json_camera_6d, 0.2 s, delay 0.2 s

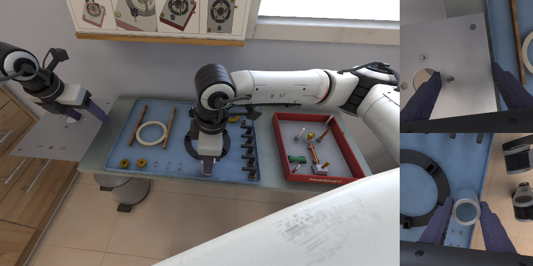R 24 82 505, 0 62 79, -8 78 -61, 43. L -351 -46 580, 3 35 94, 99 8 -6, 81. Base. Head -20 52. Camera 518, 0 -62 -79
{"right": {"position": [0.024, 0.082, 0.505], "rotation": [0.997, 0.064, -0.051, -0.082, 0.784, -0.615], "gripper": 0.043}, "left": {"position": [-0.351, -0.046, 0.580], "rotation": [0.095, -0.935, 0.341, 0.995, 0.078, -0.062], "gripper": 0.081}, "base": [0.000, 0.000, 0.000], "head": [-0.350, 0.906]}

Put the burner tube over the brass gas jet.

{"right": {"position": [0.048, 0.051, 0.476], "rotation": [0.997, 0.065, -0.050, -0.083, 0.784, -0.615], "gripper": 0.038}, "left": {"position": [-0.351, -0.047, 0.579], "rotation": [0.098, -0.934, 0.344, 0.995, 0.084, -0.055], "gripper": 0.071}, "base": [0.000, 0.000, 0.000], "head": [-0.349, 0.904]}
